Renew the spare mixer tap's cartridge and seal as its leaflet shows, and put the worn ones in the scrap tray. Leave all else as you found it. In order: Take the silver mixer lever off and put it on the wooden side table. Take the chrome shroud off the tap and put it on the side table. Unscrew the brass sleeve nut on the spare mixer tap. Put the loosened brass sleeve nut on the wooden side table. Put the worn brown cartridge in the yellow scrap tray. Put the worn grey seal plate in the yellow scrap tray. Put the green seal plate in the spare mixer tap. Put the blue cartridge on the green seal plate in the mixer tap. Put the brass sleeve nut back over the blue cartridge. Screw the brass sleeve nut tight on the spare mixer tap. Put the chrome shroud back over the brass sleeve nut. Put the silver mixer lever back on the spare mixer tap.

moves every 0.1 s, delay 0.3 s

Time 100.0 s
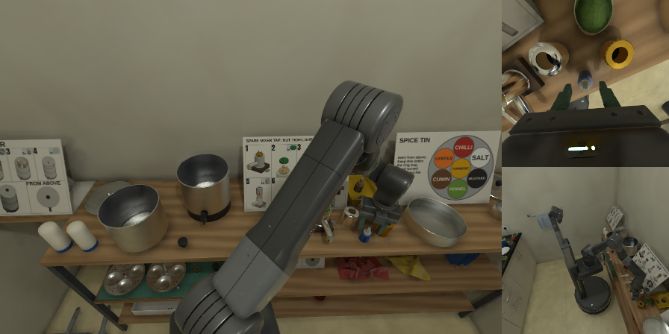C540 R604677370500600500593500464052e549550342

hold
hold
R499499499500500500460
R499499499500500500460
R499499499500500500460
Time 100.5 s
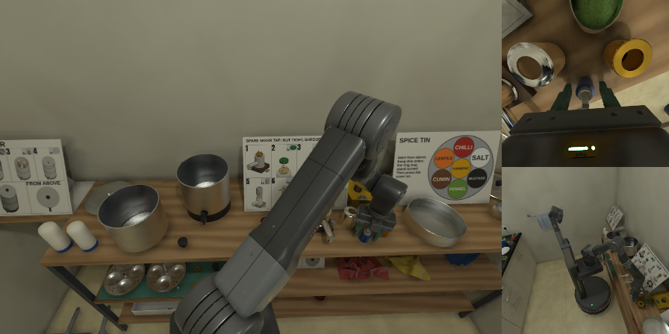C540 R604683370500600500593500464052e550553344

hold
hold
R499499500500500500466
hold
hold
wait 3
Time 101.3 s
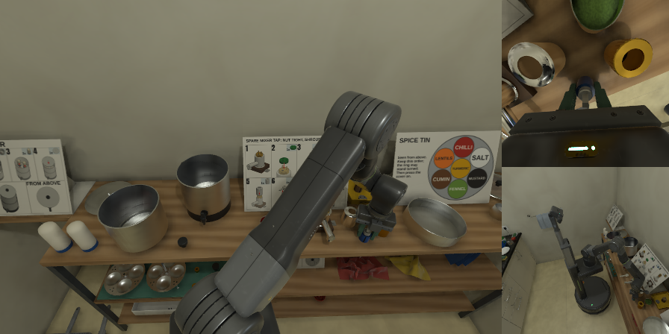C540 R604683370500600500593500464032e550553344

hold
R499486499500499500500
R496471501500497500500
R486463505501492500500
R476461509500488500500
R469463513500486500500
R465467515500485500500
R463471516500485500500
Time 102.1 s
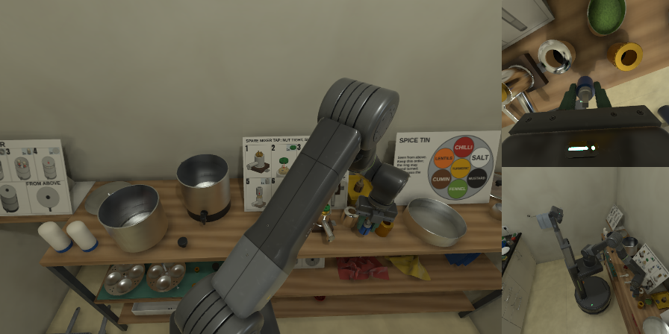C540 R598669373500600500597500475032e542543340

R461473517500485501500
R460475517500485501500
R461478516500487500500
R468487513500492500500
R478496509500496500500
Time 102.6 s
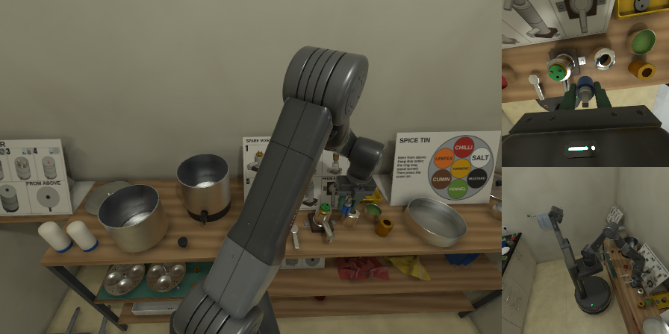C540 R578653382500600500600500504032e525531338

R489502504
R496504501
hold
hold
hold
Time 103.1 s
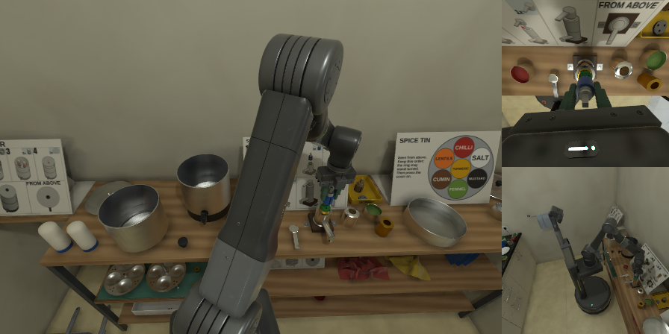C540 R568651386500600500599500512032e519529338

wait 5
R500508498
R500515498
R500514499
R499509499
R499505498
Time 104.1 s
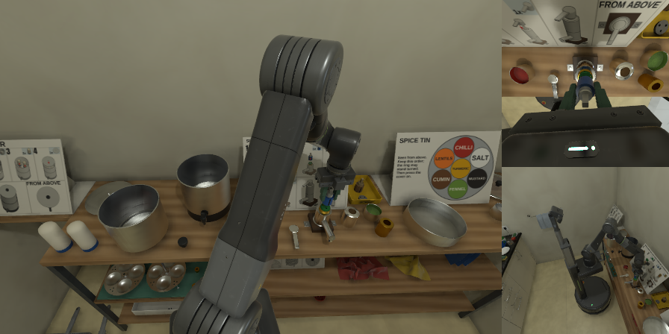C540 R568652386500600500599500512032e520530339

hold
hold
R499500498500500500531
hold
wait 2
R500500499
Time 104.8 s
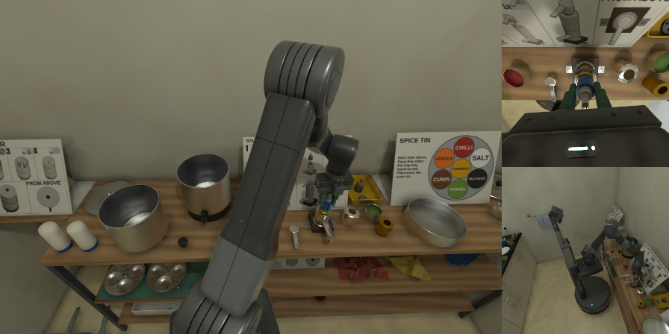C540 R568657386500600500599500512032e521532341

hold
hold
hold
R499483499
R500466499
R504455498500501500500
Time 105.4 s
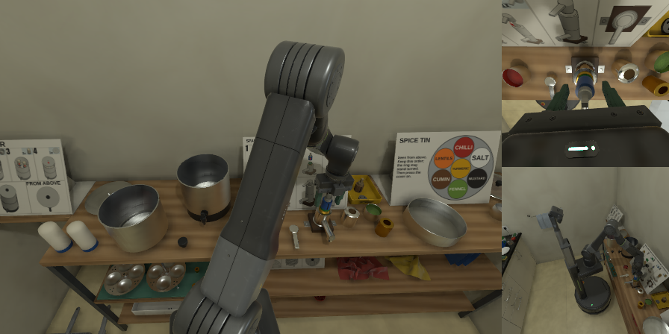C540 R568657386500600500599500512063e521532342

R510454497
R521464496500502500500
R532478494
R542496493500502500500
R547511492
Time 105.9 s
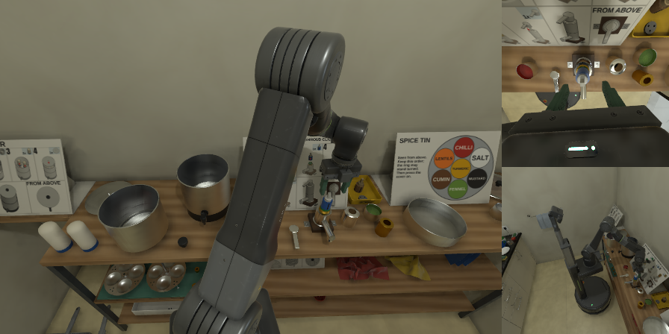C540 R571638386500600500599500511063e518525332

R548520491500502500500
R546525491
R544528492500502499500
R543530492500502499500
R542532492500502499500
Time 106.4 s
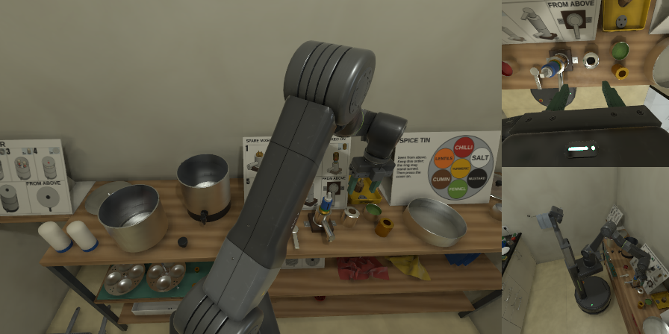C540 R596641382499600500600501507063e534535336

R538535493
R529537495500501500500
R520535496
R510524498
R502511499
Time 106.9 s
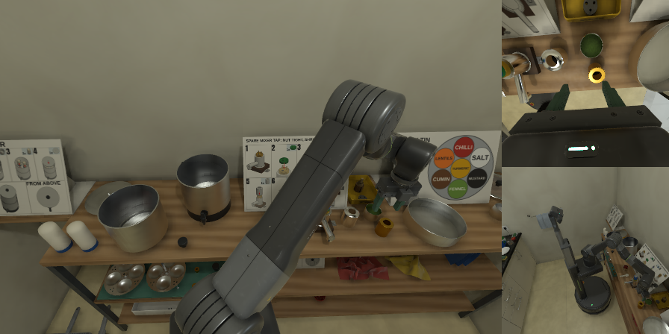C540 R618659378500600500600500504063e552552341

R499503499
R499501499
hold
hold
hold
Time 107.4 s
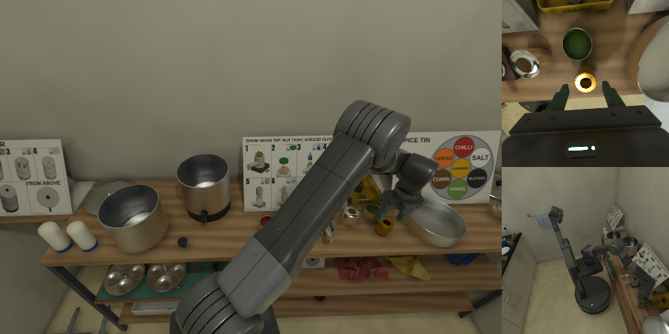C540 R623669377500600500600501504063e555557342

R499515499
R500531499
R500532500
R500522500
R499511499
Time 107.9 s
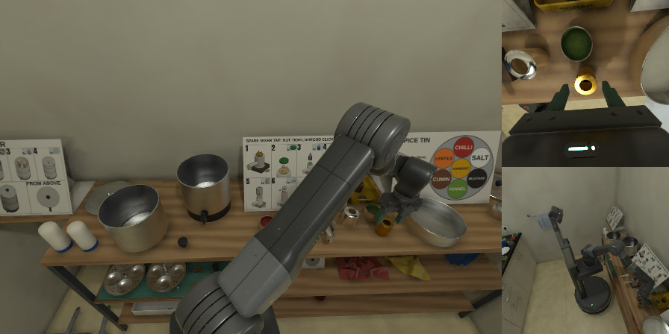C540 R623676377499600499600501504063e557561344

hold
hold
R499499499500500499460
R499499499500500499460
R499499500500500500460
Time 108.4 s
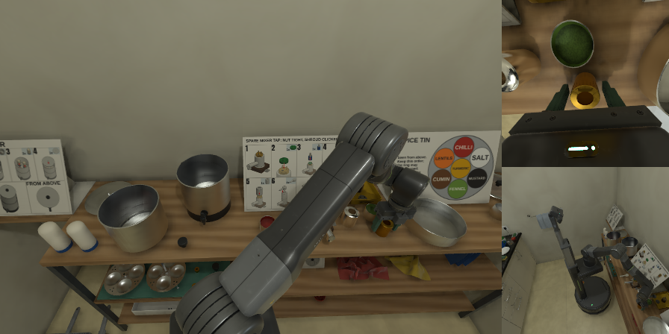C540 R623682377500600500600500504063e559565345

hold
R499500499500500500460
R499500499500500500490
R499500499500500500490
R499500499500500500490
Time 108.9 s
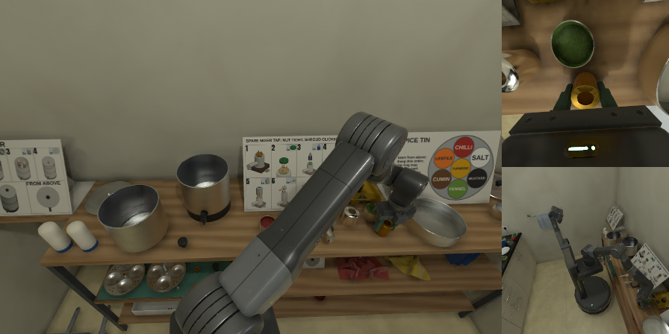C540 R623682377500600500600500504046e559564345

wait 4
R499485500500498500500
R497470500500494500500
R491457501501481500500
R484453502500468500500
R476453504500460500500
R469458505500457500500
R464463505500456500500
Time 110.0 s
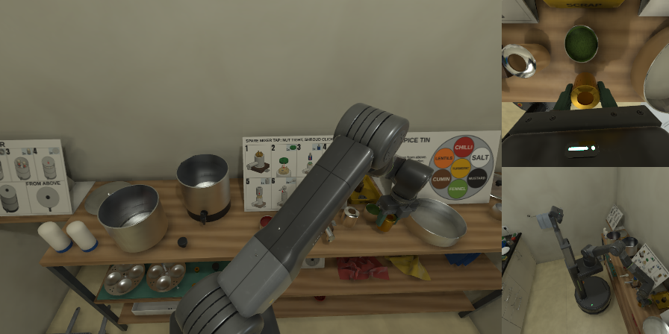C540 R620669378500600500597500525046e552553342

R460466506500456500500
R457470507500456500500
R456473507499455501500
R455474507499455501500
R454476507500457500500
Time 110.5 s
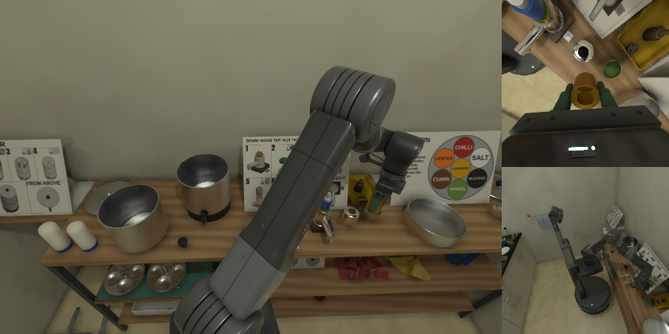C540 R601648381501600500547499588046e535536337

R453479507501460500500
R455483507500466501500
R465493505500479501500
R477503503500491500500
R488507501
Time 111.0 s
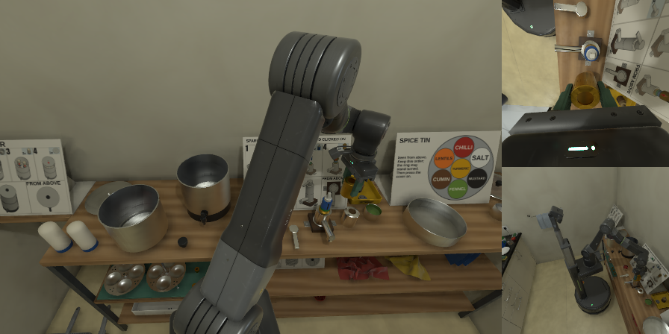C540 R576635385501600500468500595046e518525332

R496506500
hold
R499500499
hold
hold
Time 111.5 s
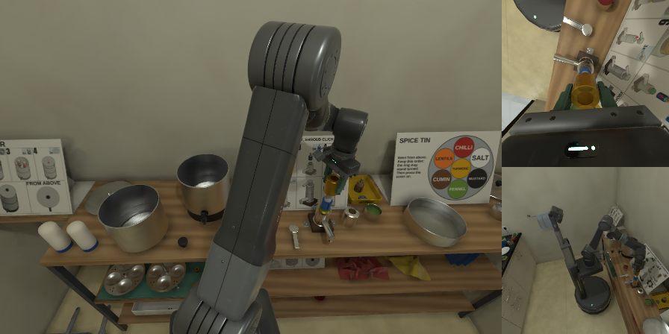C540 R568637387500600500455501589046e515524332

R500511499
R500523499
R500530499
R499532499
R499531499
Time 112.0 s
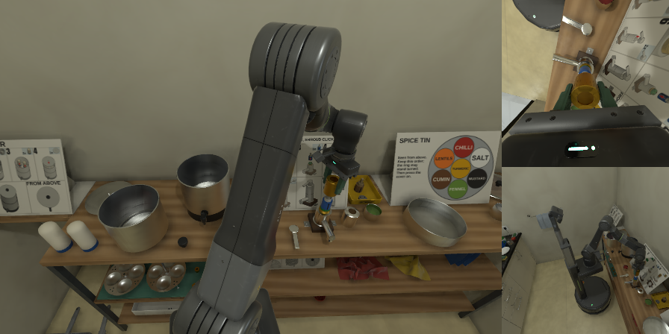C540 R568641387500600500455500589046e517526335

R499527499
R499519499
R499512499
R499505499
hold
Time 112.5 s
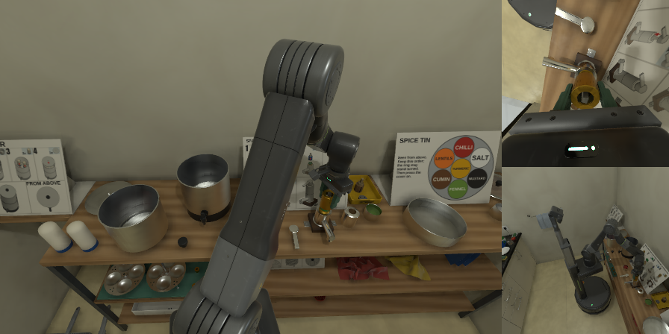C540 R568658387500600499455501589046e521533342

R500500499
hold
R500500499500503500500
R500500499500521500500
R500500499500541500500
R500500499500550500500
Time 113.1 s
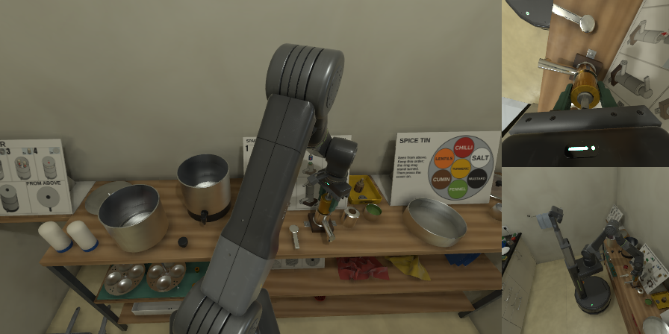C540 R568660387500600500456500590046e522533343

R500500498500551500500
R500500498500551500500
R500500498500552500500
R500500499500552500500
R500500499500551500500
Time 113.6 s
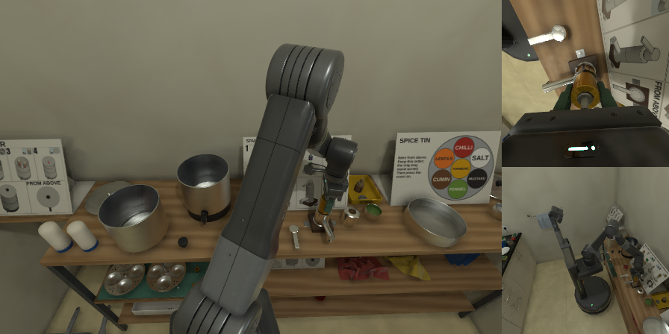C540 R568660386500600500533500594046e522533343

R500500499501551500500
R500500499501551500500
R500500499500552500500
R500500499500552500500
R500500499500551500500
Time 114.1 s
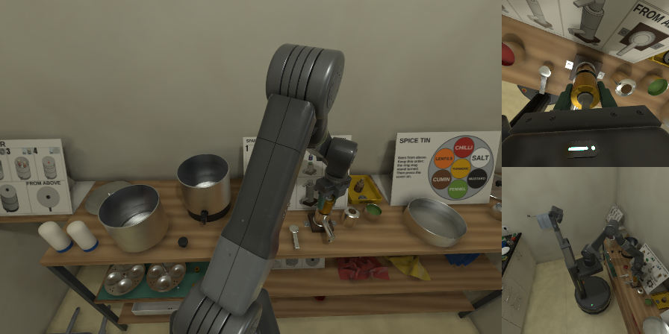C540 R568660386500600500597500525046e522533343

R500500499500551500500
R500500499500552500500
R500500499500552500500
R500500499500551499500
R500500499500551499500
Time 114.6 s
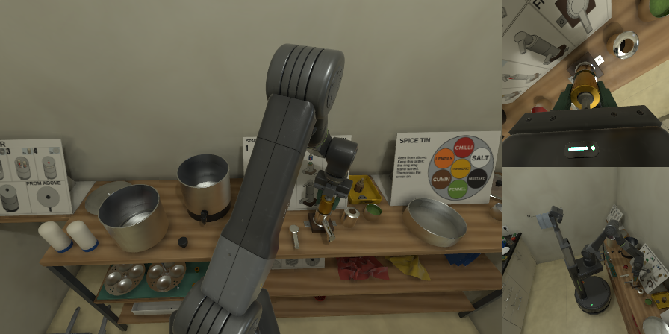C540 R568660386500600500575500433046e522533343

R500500499500552500500
R500500499500552500500
R500500499500551500500
R500500499500551500500
R500500499500551500500
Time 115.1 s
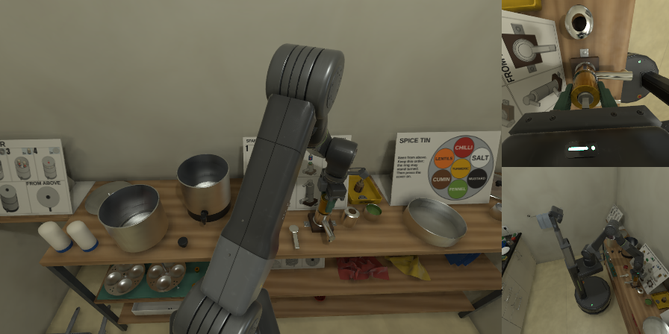C540 R567660387500600500486500401046e522533343

R500500499500551500500
R501500499500552500500
R501500499500552500500
R501500499500551500500
R501500499500548500500
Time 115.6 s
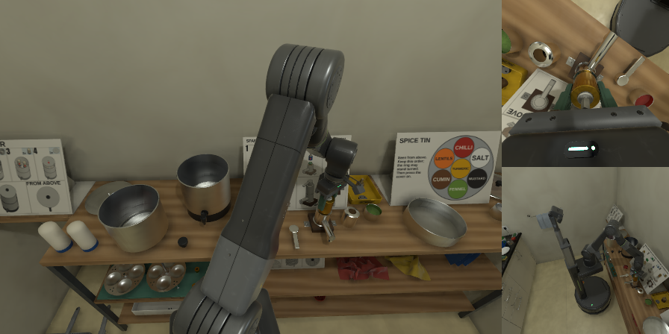C540 R568660387500600500415500447046e522533343

R500500499500530500500
hold
R500500499500502500500
hold
hold
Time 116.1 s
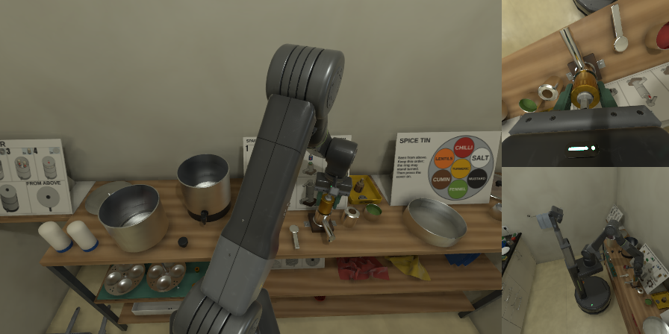C540 R568660387500600500404500529046e522533343

R500500499500500500514
R500500499500500500510
hold
hold
R499499499500497500500
R499499499500478500500
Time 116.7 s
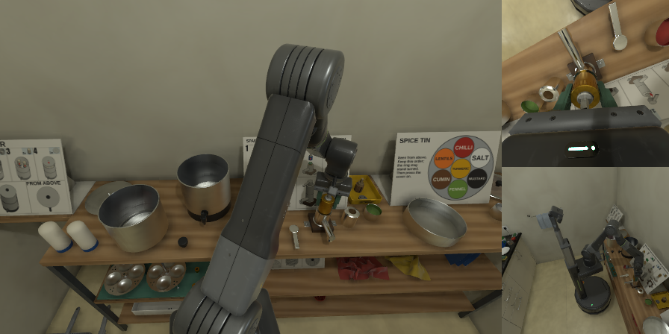C540 R568660387500600500404500530052e522533343

R499499499500459500500
R499499499500451500500
R499499499500450500500
R499499499500450500500
R499499499500449500500
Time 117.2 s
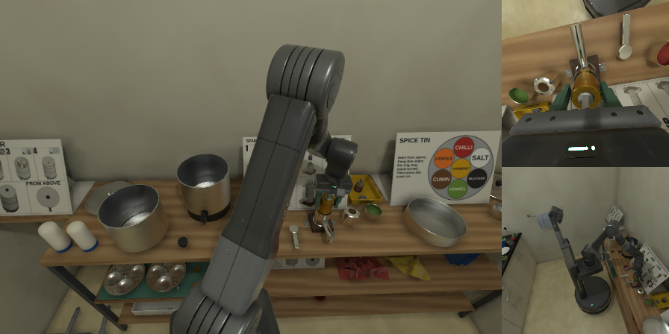C540 R568660387500600500401500488056e522533343

R499499499500449500500
R500499499500450500500
R500499499500450500500
R499499499500449500500
R499499499500449500500
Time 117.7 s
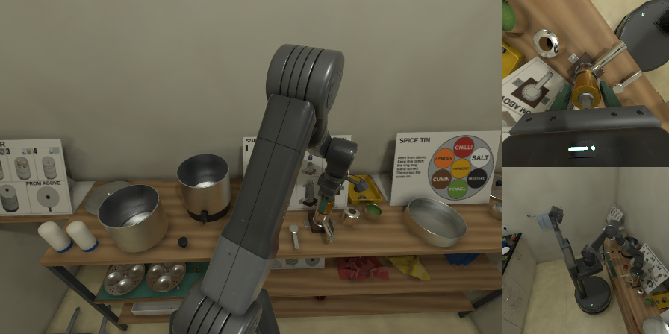C540 R568660387500600500455500411056e522533343

R499499499500450500500
R499500499500450500500
R499500499500450500500
R499499499500450500500
R499499499500449500500
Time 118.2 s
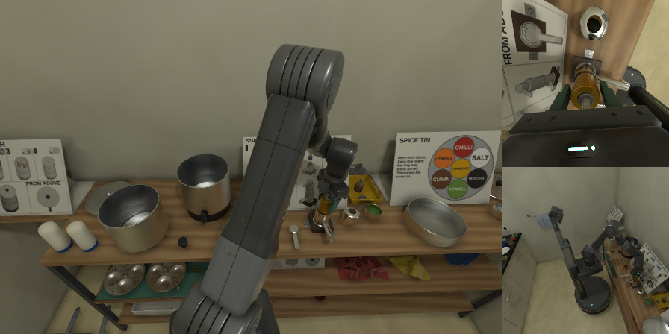C540 R568660387500600500540500408056e522533343

R499499499500449500500
R500499499500450500500
R500499499500450500500
R499499499500449500500
R499499499500449500500
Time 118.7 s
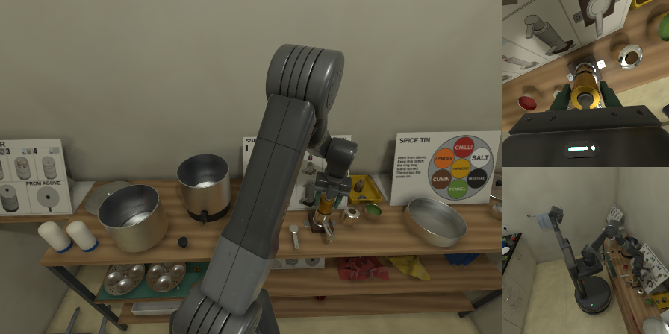C540 R568660387500600500600500491056e522533343

R499499499500450500500
R499499499500450500500
R499499499501449500500
R499499499501449500500
R500499499500453500500
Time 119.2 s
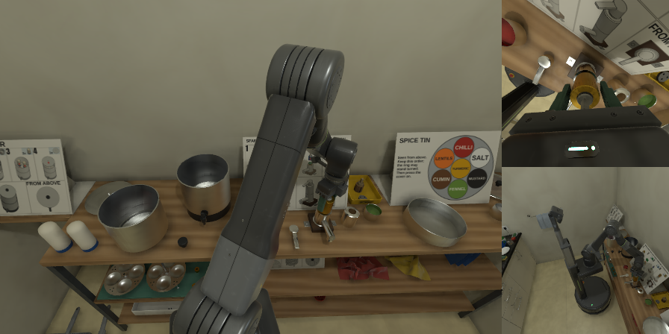C540 R568660387500600499563501577056e522533343

R499499499500472500500
R499499499500491500500
hold
R500499499500500500460
R499499499500500500460
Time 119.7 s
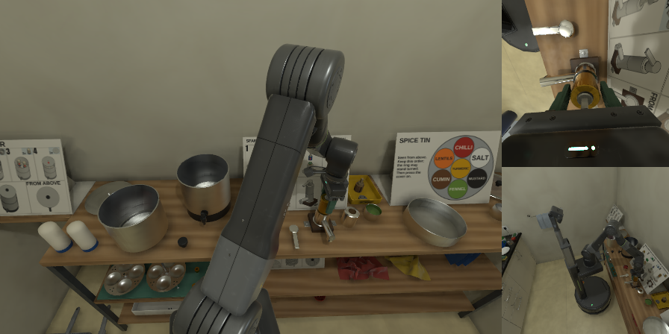C540 R567660386500600500494500600056e522533343

R499499499500500499460
hold
hold
R500500499501500500490
R499500499500504500490
R499500499500522500490
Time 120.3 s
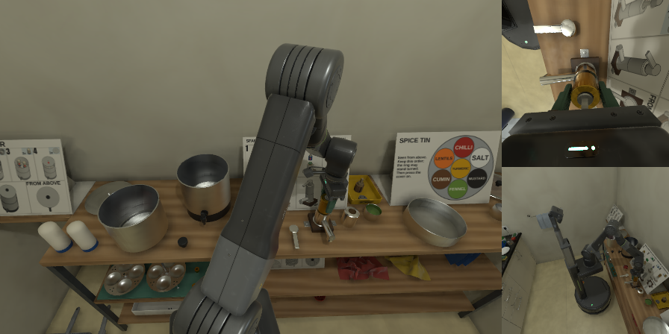C540 R567660386500600500494500600046e522533343

R499500499500541500500
R499500499500549500500
R499500499500550500500
R500500499500551500500
R500500499500551500500
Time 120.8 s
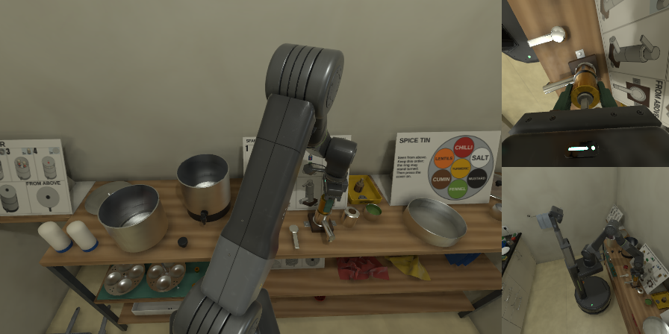C540 R567660387500600500526500596046e522533343

R500500499500550500500
R499500499500550500500
R499500499500551500500
R499500499500551500500
R500500499500551500500
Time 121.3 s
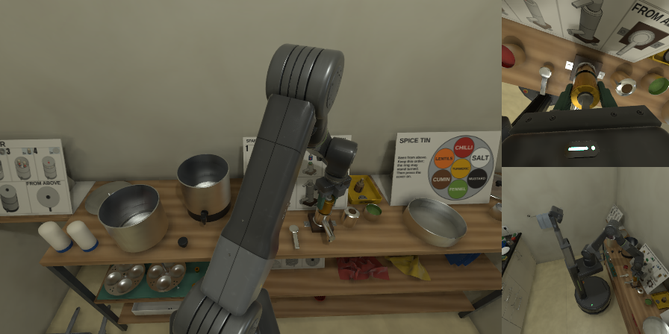C540 R568660387500600500597500523046e522533343

R500500499500550500500
R500500499500550500500
R500500499500551500500
R500500499500551500500
R500500499500550500500
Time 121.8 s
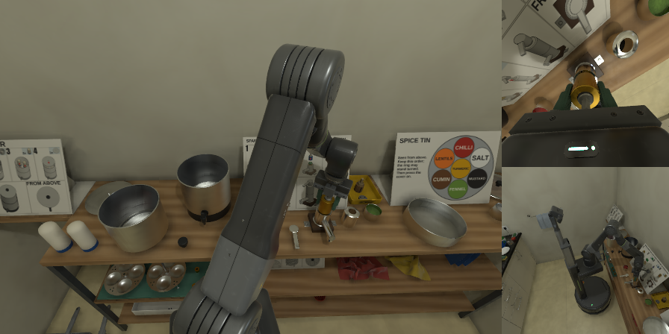C540 R568660387500600500574500433046e522533343

R499500499500550500500
R499500499500551500500
R500500499500551500500
R500500499500550500500
R500500499500550500500
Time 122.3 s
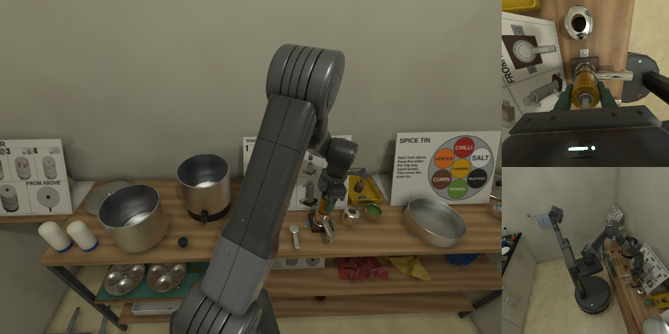C540 R568660387500600500485500401046e522533343

R500500499500551500500
R499500499500551500500
R499500499500551500500
R499500499500550500500
R499500499500547500500
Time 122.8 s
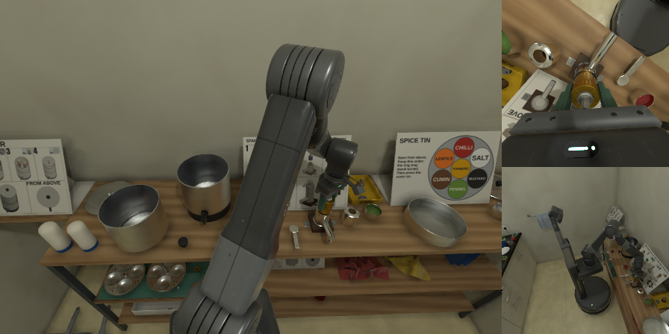C540 R568660387500600500410500457046e522533343

R500500499500529500500
R500500499500510500500
hold
hold
R499500499500499500514
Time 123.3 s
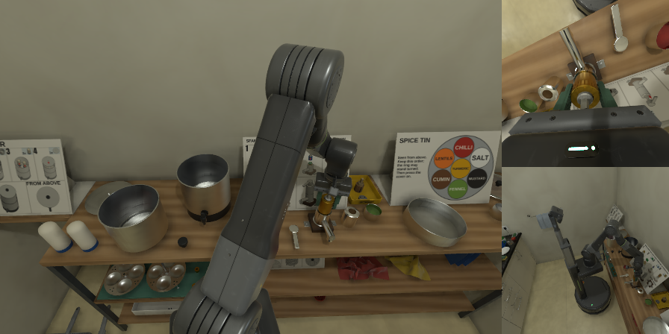C540 R568660387500600500404500529046e522533343

R499500499500499500510
hold
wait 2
R500499499500500500500
R500499499500497500500
R499499499500478500500
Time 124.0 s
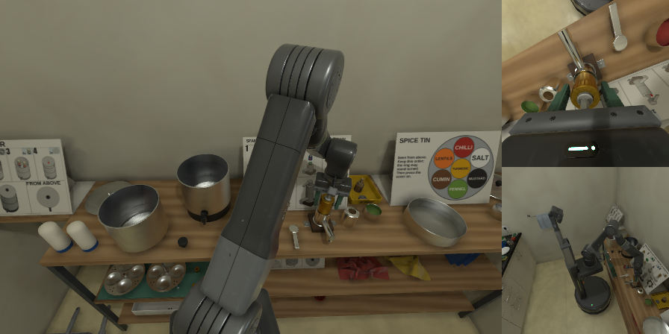C540 R567660386500600500404500529060e522533343

R499499499500459500500
R499499499500451500500
R499499499500450500500
R499499499500450500500
R500499500500449500500
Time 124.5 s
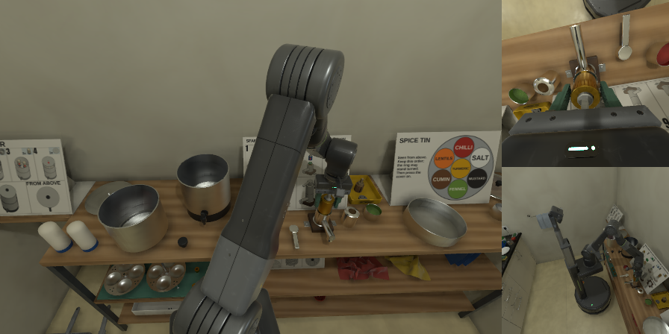C540 R568660386500600500401500488056e522533343

R500499500500449500500
R499499499500450500500
R499499499500450500500
R499499499500449500500
R499500499500449500500
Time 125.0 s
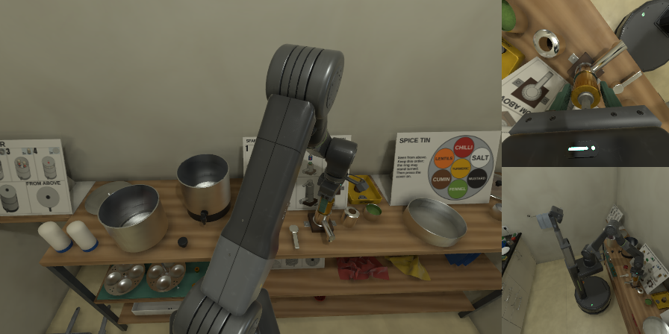C540 R568660387500600500446500416056e522533343

R499500499500450500500
R500499499500450500500
R500499499500450500500
R499499499500450500500
R499499499500449500500
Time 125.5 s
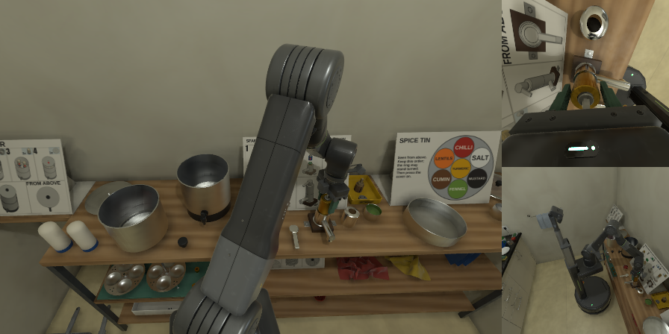C540 R567660387500600500548500412056e522533343

R499499499500449500500
R499499499500450500500
R499499499500450500500
R500499499500449500500
R500499499500449500500
